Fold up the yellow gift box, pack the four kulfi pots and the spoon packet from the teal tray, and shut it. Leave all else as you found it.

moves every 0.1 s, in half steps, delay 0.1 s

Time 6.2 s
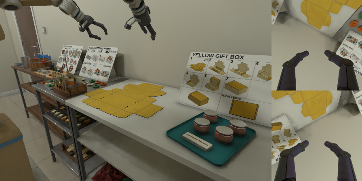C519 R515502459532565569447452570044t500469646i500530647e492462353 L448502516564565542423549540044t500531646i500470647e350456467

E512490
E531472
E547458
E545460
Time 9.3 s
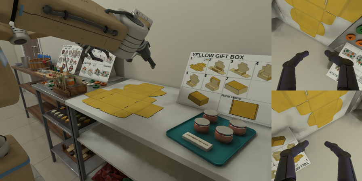C519 R515538459532565569447452570044t500469646i500530647e491501353 L448537516564565542423549540044t500531646i500470647e351497466

R498534496e498540506 L498534496e507542498
R498536496e498540506 L498536496e508544499
R498540496e498544506 L498538496e508546499
R498542496e498546506 L498540496e508548499
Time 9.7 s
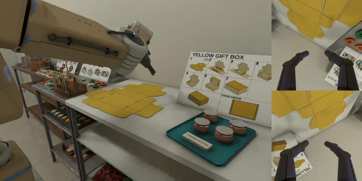C519 R515547459532565569447452570044t500469646i500530647e491511353 L448546516564565542423549541044t500531646i500470647e351507466

R498544496e496548505 L498544496e508550499
R500538497e498546506 L500540497e508548499
R498538496e498546506 L498538499e508548499
R498538496e498546506 L498538499e508548499
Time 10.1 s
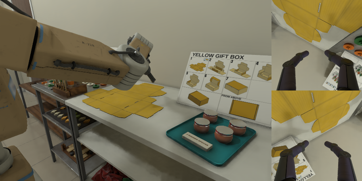C519 R515556459532565569447452570044t500469646i500530647e491522353 L448556516564565542423549540044t500531646i500470647e351517466

R498540496e498548506 L498538496e508548499
R498534499e496546507 L498532496e508546499
R497524497e498540509 L498524496e510540501
R498516496e498528506 L500516497e508530499
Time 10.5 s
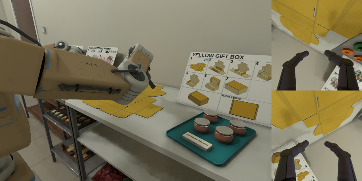C519 R515564459532565569447452570044t500469646i500530647e491532353 L448564516564565542423549540044t500531646i500470647e351528466

Re496512505 Le510514498
hold
hold
hold
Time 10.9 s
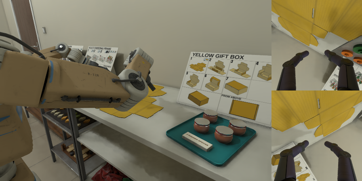C519 R515567459532565569447452570044t500469646i500530647e491536353 L448566516564565542423549541044t500531646i500470647e352532466

R507506504 L503504497500494500500
R515516510 L507510501500488500500
R521536518 L519526509500480500500
R521554521 L527544518500474500500
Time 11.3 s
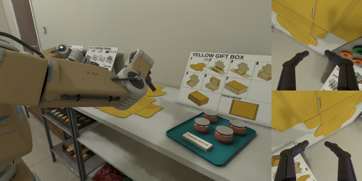C519 R516568460532565569447452570044t500469646i500530647e490535354 L448567516562565544421549537044t500531646i500470647e353532466

R517566514 L531562522500480500500
R509562505 L526568522
R501548498 L514556515503498500500
R497530497 L503536505
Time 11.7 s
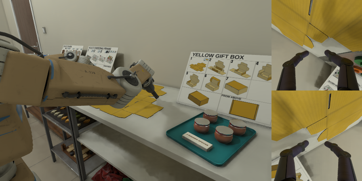C519 R520581464532565569447452570044t500469646i500530647e486536358 L454579522556566551417549527044t500531646i500470647e363535461

R497512495 L498516499
R497502495
hold
hold
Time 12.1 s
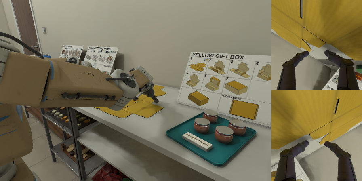C519 R520586464532565569447452570044t500469646i500530647e485537359 L455585523556565552417549527044t500531646i500470647e364536460

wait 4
R497500495 L497502497
R500508494 L495510496
R500514494502502501500 L495514496
R498510496 L497512497
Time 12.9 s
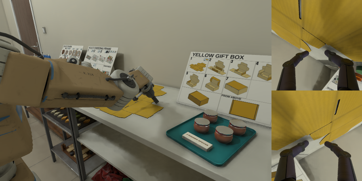C519 R520587464532565569447452570044t500469646i500530647e484538359 L455586523556565552417549527044t500531646i500470647e365537460

R494510492500500500500 L495510493500500500500
R491508489t500497501 L493508486t500504501
R485506481t500496501 L489506480
R482504471t500494501 L484504470t500507502
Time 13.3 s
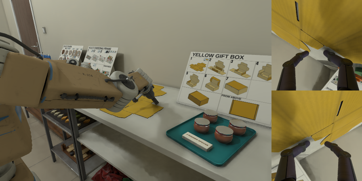C519 R520588464533564569447452570040t500473645i500530647e484539358 L454587522556564553418549527040t500526645i500470647e364538459

R479504458t500493501 L477506459t500508502
R478504443t500492502 L475506446t500509502
R477506435t500491502 L473506437
R474506432t500491502 L473506431t500510502
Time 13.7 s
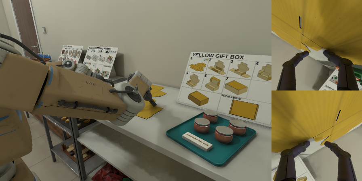C519 R516588456533564569447452570040t500473645i500530647e489546349 L451587515556564553418550528041t500527645i500470647e356543461

R474508429t500491502 L471508430
R474508429t500490502 L471508430t500510501
R474508429 L471508430t500510501
R473508431t500489501 L473508431t500510501
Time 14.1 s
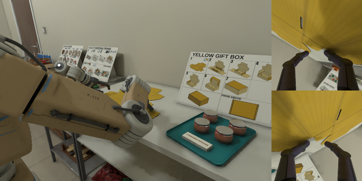C519 R511587443533564569447452570041t500472646i500530647e493553335 L446587501556564553418550528043t500529646i500470647e347548460

R474508432t500489501 L473508431t500510502
R474508429t500488501 L471506430
R476508434 L473506437
R479508442499498502500t500488502 L476506442497498500500t500510501
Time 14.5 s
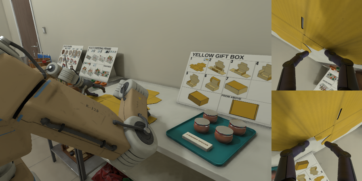C519 R506587429533564569447452570043t500471645i500530647e494557323 L440586488556564553418549528044t500531646i500470647e342553458

R483508456 L481508455
R488506468t500488502 L488506468
R492508479 L493506481
hold
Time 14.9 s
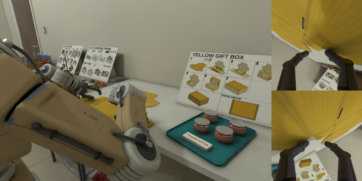C519 R503587420532564570446452569044t500470646i500530647e494559316 L437586479556564553417549527045t500531646i500470647e340556455

hold
Lt500508501
hold
R500502503t500488501 L494490498
R505494518 L490462502499502502500t500507501
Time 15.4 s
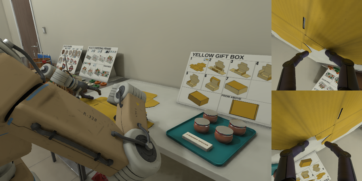C519 R502587420532564570446452569044t500469646i500530647e494559315 L437586478556564553417549527046t500532646i500470647e341557455

R509488526500500503500 L487452502500504503500
R510488522500498506500t500492501 L491468486500506506500t500495500
R507490514502498507500t500497501 L506476468500512506500t500493499e543462524
R506490508502498507500t500501501 L500490466501510508500e520392581
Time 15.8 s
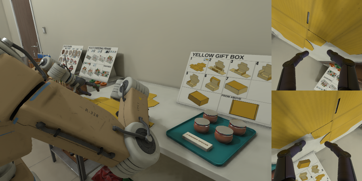C519 R504585424530565570447451569054t500459647i500530647e494558320 L435580476557565550418548531050t500536647i500470647e347561449

R505488507502498507500t500504500 L486498477499508513500e509368587
R505488507502494510500t500507499 L481502470498510517500i500499500e519374564
R507492504504488520500t500508499 L486502446497520521500e537374540
R511496502506482529500 L484502427500526527500e551376523
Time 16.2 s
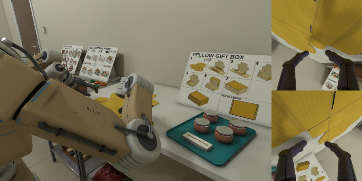C519 R505584426523566571448446567049t500465647i500530647e495557322 L434579469555569546417541538046t500532646i500469647e351539464

R511498499507480535500 L483504422499528528500e556396503
R511498499507480535500 L483504419499528528500t500501500i500499500e562408487
R511498499506482532500 L485504420500526527500e564428479
R511498499506482532500 L486502422500526527500e563434470
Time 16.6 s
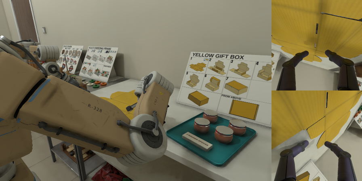C519 R507584427497565576455432557045t500469646i500530647e498553321 L432581453550579536420526554047t500532646i500469647e362517466

R513496501507480535500 L487500420500528527500e560436468
R510498501507480535500 L489500421500528527500i500499500e561440460
R510498501507480535500 L490502420500528527500e555440455
R503500503505482531500 L492506421499528526500t500501500e554444447
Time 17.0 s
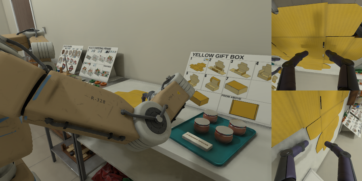C519 R509584427471558577466419548045t500469646i500530647e501547326 L430582436541587528429511569048t500533646i500468647e375504459

R502500501503486524500 L490510423499528526500e550454446
R504498498502494513500 L490518438500522521500e543466447
R507492495 L492528464499512513500e529490467
L495534488499504504500e512518492
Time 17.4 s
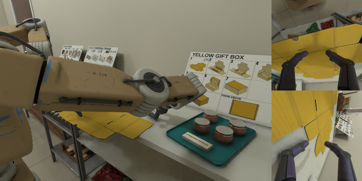C519 R511584427457550575475413543044t500469646i500530647e502533340 L428586422531592523441500581049t500533646i500468647e386493447

L495530496
L494526498
L495522496
R485496502 L497518497
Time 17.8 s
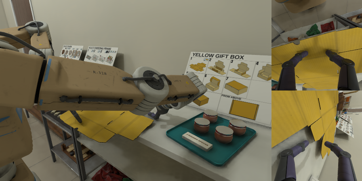C519 R511584427457550575475413543044t500469646i500530647e502532341 L428592421530593522442500581049t500533646i500467647e389497446

R470496513 L497510497
R458496524
R454496529
R461494524 L497488500
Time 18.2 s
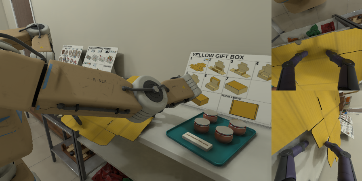C519 R506584431457550575474414543044t500469646i500530647e501537339 L428594421530593522442500581050t500534646i500467647e389499445

R478494513 L497468503
L509458514500498500500i500499500
L532464530499496502500t500501501
L549476548497492503500t500502500i500498500
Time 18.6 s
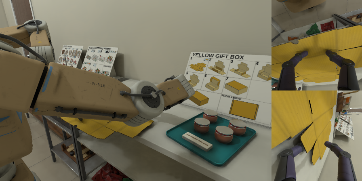C519 R502584434457550575475414543045t500469646i500530647e499540339 L429588423530593522441500581050t500534646i500467647e388495446

L558482556496492505500t500501500
Rt500500499 L562482560497490503500t500501500i500498500e497494500
L564478564497490503500
L564478564499490502500t500501500i500498500
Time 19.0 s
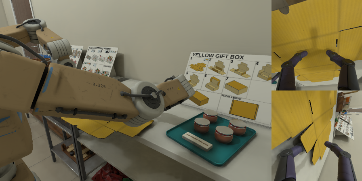C519 R502584434457550575475414543045t500469646i500530647e499540339 L442585435525594522436500577053t500535646i500465647e386494448

Rt500501500 L561484564496490502500t500501500
L547504549499492502500i500499500
L525530527500496500500
L506546508
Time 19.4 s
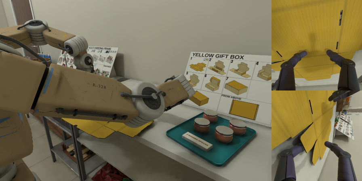C519 R502584434457550575475414543044t500469646i500530647e499541339 L454584447522595521431500572055t500536646i500464647e389496444

L497542500
L497530500
L496524499
hold
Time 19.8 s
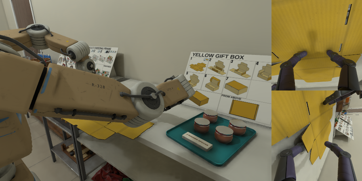C519 R502583433457550575474413543045t500468646i500530647e499540339 L455589447523595522431500572056t500537646i500465646e391500444

hold
Li500499502
Rt500502500
hold
R495498503
Lt500499501i500498503
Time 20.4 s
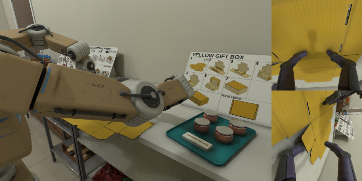C519 R502584434457550575475414543045t500469646i500530647e499540340 L455589447522595522431500572056t500537646i500465645e391500444

hold
Rt500502500
hold
Li500497503
R492484506496502499500
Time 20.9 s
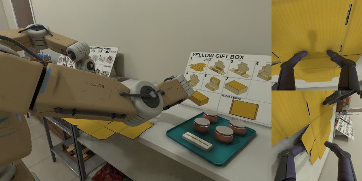C519 R502584434457550575474414543044t500469646i500530647e499540340 L455589447523595522431500572055t500537646i500465646e391500444

R484468512491504495500
R472456520485508492500 Lt500498501i500496503
R462454531479510490500
R456462538478514489500
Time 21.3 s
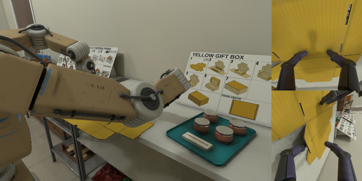C519 R499579436461556573473417549044t500469646i500530647e499541340 L455589447523595521431500572055t500537646i500465646e391500444

R453476541477516490500t500502499
R455490543477518490500 Li500495502
R456500544477518490500
R458516543478518492500
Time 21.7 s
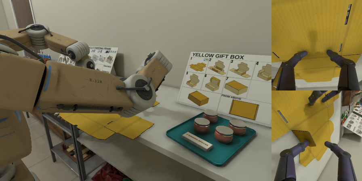C519 R491575444473570566474429565044t500469646i500530647e495537349 L455589447523595521431500572055t500537646i500465647e391500444

R459530541480518493500
R468538533483514496500
R479536524487510497500 Li500495502
R495512506497506497500
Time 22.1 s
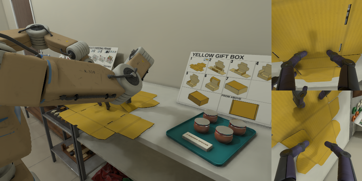C519 R483580452484580558479440577043t500470645i500530647e487533360 L455589447523595521431500572055t500536646i500464647e391500444

R512478486506502500500t500499501
R531456461517496504500
R547450440526490507500t500498501e559534417
R543452418527490508500e565538392
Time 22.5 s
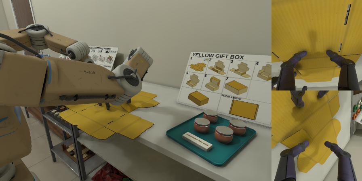C519 R485578451485578560481438576043t500470646i500530647e489535356 L455589447523595521431500572055t500536646i500464647e391500444

R523456401526492507500e564534372
R486474395522494506500e550536363
R448494401518496507500e525540374
R427506404518496510500 Lt500499500
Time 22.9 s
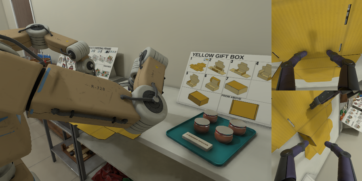C519 R490569432480565573480424562044t500469647i500530647e501543332 L455589447523595521431500572055t500536646i500464647e391500444

R424508410519496509500 Lt500499500
R421508408519496506500 Lt500499500i500494501
R422504410519496506500 Lt500500501
R423506412519496509500 Lt500500501i500494502
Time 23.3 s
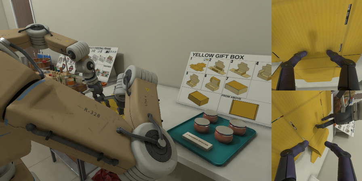C519 R475571412476555580483416552044t500469647i500530647e500553307 L455589447523595521431500572055t500536646i500465646e391500444

R422512410520496507500
R421524418520498507500
R421538429520498507500
R424552441523498507500
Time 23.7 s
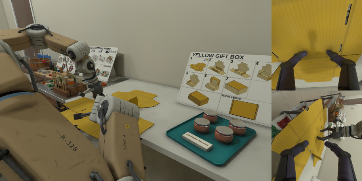C519 R459573394472542586486409540045t500469647i500530647e489558281 L455589447523595522431500572055t500537646i500465646e391500444

R432562454522500506500
R446564474517502504500 Li500493502
R468554506513502503500
R484536549
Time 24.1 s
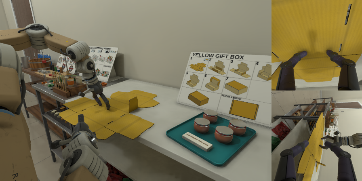C519 R445585384470528591490404527045t500469647i500530647e467563265 L455589447523595522431500572055t500536646i500464646e391500444

R494512585502500501500
R499478584493498499500
R500448555483498496500
R501438533475500492500 Li500493503
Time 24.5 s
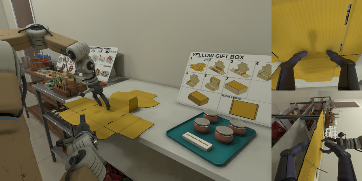C519 R443588398470526592491403524045t500469647i500530647e464573278 L455589447523595522431500572055t500536646i500464646e391500444

R506442527474500490500t500502499
R511450530474496490500t500505499
R518456537474494490500t500508499
R530462548474494490500t500510498
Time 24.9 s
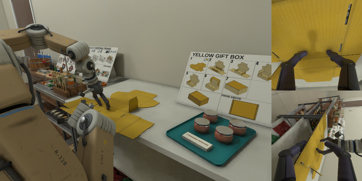C519 R444578404471544585485410541051t500462647i500530647e480570295 L455589447523595522431500572055t500537646i500465647e391500444

R538472560475492492500t500510498
R545484564478494492500t500509498 Li500492502
R548500558484498494500t500509499
R544510544488502495500 Li500492502
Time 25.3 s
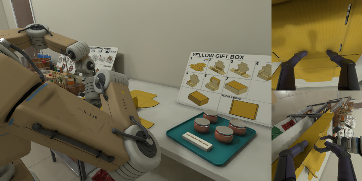C519 R451573414470559575478419555046t500468646i500530647e495557320 L455589447523595521431500572055t500536646i500464647e391500444

R536516532491506495500 Lt500501500
R522514517t500501500 Li500492502
Rt500498501
Rt500496502
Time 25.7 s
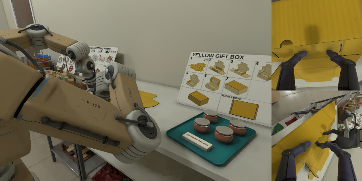C519 R458576421473564572477423560037t500476644i500530647e496554326 L455589447523595521431501572055t500536646i500464647e391500444

Rt500494502
Rt500492502
R503500503t500491502
R495494488503496500500t500490502 Lt500501501
R483484464504488501500t500489502
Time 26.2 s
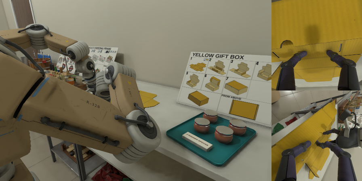C519 R458576421473564572478423560038t500475645i500530647e496553326 L455589447523595521431501572056t500536646i500464647e391500444

R467488434506480502500t500490502e523492440 Li500492502
R459500414507476504500t500492501i500502500e521498412
R481510412507478504500t500496500
R519512424506484502500t500501499i500503500
